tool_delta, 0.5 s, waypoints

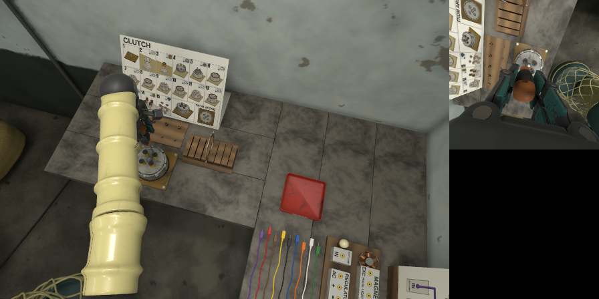R -258 801 410, -2 100 3, -32 2 -95, 31. Base. Camera 1071, 0 91 40, 100 0 0

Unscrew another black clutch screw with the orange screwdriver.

R500498503495498374470 B500500500
